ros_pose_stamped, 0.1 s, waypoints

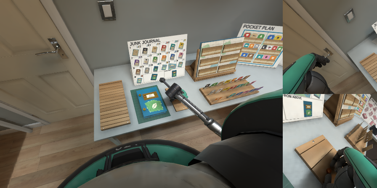R 373 -338 -17, 0 0 -100, 32 -95 0, 11, tips 18 28 106, 17 65 108, 6 43 74, -10 40 66, -22 39 60. L 406 274 507, 0 0 -100, -100 0 0, 96, tips 15 12 123, 21 -106 124, 4 -106 125, -13 -107 122, -28 -104 102. Base. Head -14 54. Camera 83 -18 579, 54 -14 -83, -25 -97 1
right_pose: {position: {x: 0.3731, y: -0.3381, z: -0.0166}, orientation: {x: -0.987, y: -0.160, z: -0.002, w: 0.001}}
right_gripper: {position: 0.0112}
right_thumb: {thumb_x: 0.0179, thumb_y: 0.0280, thumb_z: 0.1061}
right_index: {index_x: 0.0175, index_y: 0.0654, index_z: 0.1078}
right_middle: {middle_x: 0.0061, middle_y: 0.0430, middle_z: 0.0738}
right_ring: {ring_x: -0.0097, ring_y: 0.0403, ring_z: 0.0657}
right_little: {little_x: -0.0216, little_y: 0.0392, little_z: 0.0599}
left_pose: {position: {x: 0.4065, y: 0.2741, z: 0.5069}, orientation: {x: 0.707, y: -0.707, z: -0.001, w: 0.000}}
left_gripper: {position: 0.0960}
left_thumb: {thumb_x: 0.0151, thumb_y: 0.0120, thumb_z: 0.1231}
left_index: {index_x: 0.0211, index_y: -0.1057, index_z: 0.1242}
left_middle: {middle_x: 0.0040, middle_y: -0.1062, middle_z: 0.1253}
left_ring: {ring_x: -0.0125, ring_y: -0.1069, ring_z: 0.1215}
left_little: {little_x: -0.0281, little_y: -0.1044, little_z: 0.1022}
base: {forward: 0.0000, left: 0.0000, turn_left: 0.000}
head: {pan: -0.249, tilt: 0.947}

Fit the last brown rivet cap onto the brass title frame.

right_pose: {position: {x: 0.3734, y: -0.3376, z: -0.0160}, orientation: {x: -0.987, y: -0.160, z: -0.002, w: 0.000}}
right_gripper: {position: 0.0114}
right_thumb: {thumb_x: 0.0179, thumb_y: 0.0281, thumb_z: 0.1060}
right_index: {index_x: 0.0174, index_y: 0.0652, index_z: 0.1077}
right_middle: {middle_x: 0.0060, middle_y: 0.0432, middle_z: 0.0741}
right_ring: {ring_x: -0.0098, ring_y: 0.0393, ring_z: 0.0646}
right_little: {little_x: -0.0214, little_y: 0.0392, little_z: 0.0600}
left_pose: {position: {x: 0.4066, y: 0.2737, z: 0.5070}, orientation: {x: 0.707, y: -0.707, z: -0.001, w: 0.000}}
base: {forward: 0.0005, left: -0.0002, turn_left: 0.000}
head: {pan: -0.249, tilt: 0.944}
